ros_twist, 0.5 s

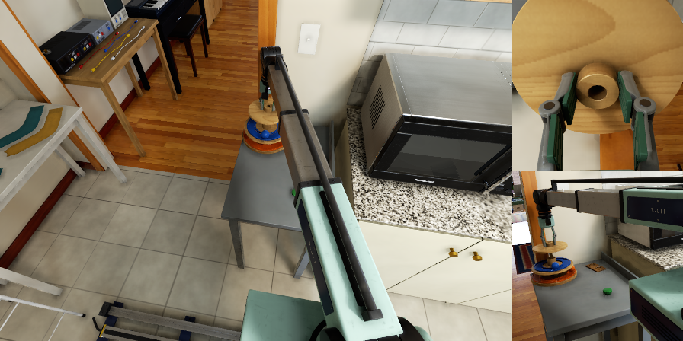R 912 277 187, 0 0 -100, 0 100 0, 39. Camera 28 182 895, 59 10 -80, 17 -99 0

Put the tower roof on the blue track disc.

twist: {linear: {x: 0.002, y: 0.005, z: -0.024}, angular: {x: 0.00, y: 0.00, z: 0.00}}
gripper: {position: 0.022}
